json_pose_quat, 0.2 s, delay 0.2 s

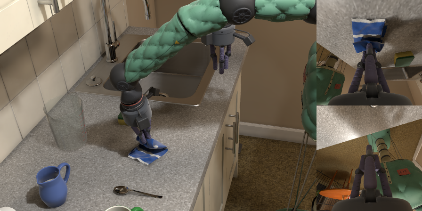R 436 109 184, 0 0 -100, 28 -96 0, 26. L 614 356 57, -7 -20 -98, 98 19 -11, 6. Camera 203 1252 831, 31 -77 -56, -94 -32 -8
{"right": {"position": [0.436, 0.109, 0.184], "rotation": [0.001, -0.990, -0.144, 0.000], "gripper": 0.026}, "left": {"position": [0.614, 0.356, 0.057], "rotation": [0.035, 0.629, 0.770, -0.101], "gripper": 0.006}}

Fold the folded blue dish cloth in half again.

{"right": {"rotation": [0.001, -0.990, -0.144, 0.001]}, "left": {"position": [0.622, 0.378, 0.028], "rotation": [0.045, 0.630, 0.766, -0.119], "gripper": 0.007}}
